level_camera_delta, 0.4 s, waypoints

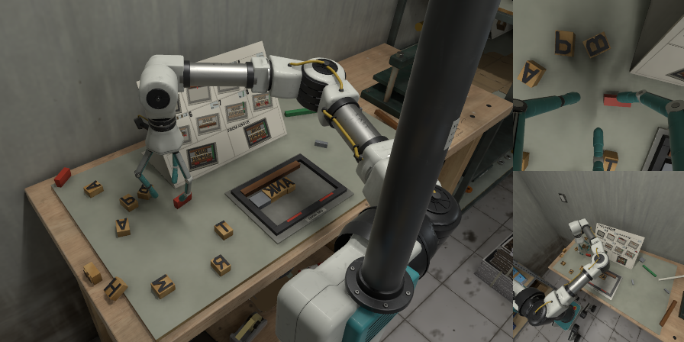R -174 769 767, 0 100 0, 92 0 40, 61, tips 0 -37 199, 32 19 199, -32 18 200. Base. Camera 854, 4 67 74, 100 -5 0

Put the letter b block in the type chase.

R449502539500464501500t500500500i499499500m500501500 B500500500
